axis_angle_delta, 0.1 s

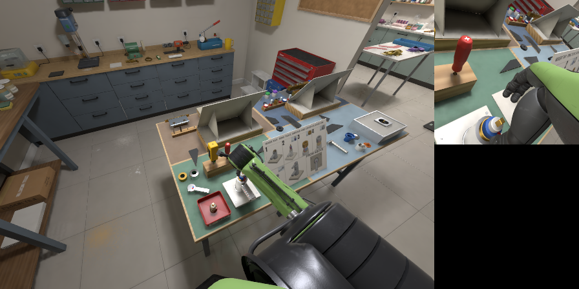R 426 -384 195, 2 2 -100, 43 -90 -1, 64, tips 15 8 124, 23 87 126, 6 86 125, -10 41 66. Base. Head -33 46. Camera 117 -45 805, 58 -38 -72, -55 -84 0

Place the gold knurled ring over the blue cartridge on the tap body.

position: 2.1 2.1 3.5; rotation: -0.07 0.05 1.00 6.0; gripper: 6.7; thumb: 0.0 -0.2 0.0; index: 0.0 0.2 0.0; middle: 0.0 0.2 0.0; ring: 0.0 0.0 0.0
base: 0.0 0.0 0.0
head: 0.1 0.0
